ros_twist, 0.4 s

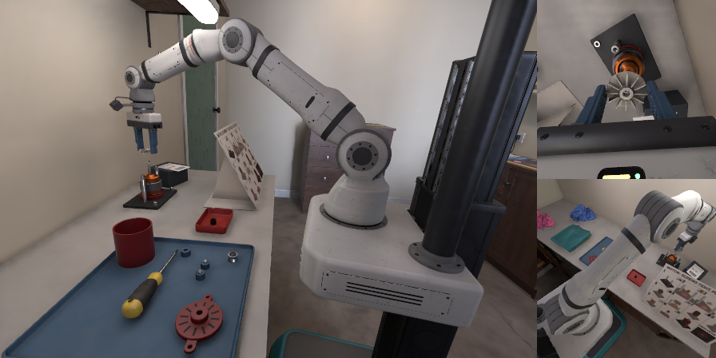R 738 -119 970, 0 0 -100, 98 -22 0, 53. Base. Camera 156 613 1164, 19 -93 -31, -97 -22 6

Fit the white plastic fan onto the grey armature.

twist: {linear: {x: 0.005, y: -0.004, z: -0.051}, angular: {x: 0.00, y: 0.00, z: 0.00}}
gripper: {position: 0.048}
cmd_vel: {linear: {x: 0.000, y: 0.000}, angular: {z: 0.000}}
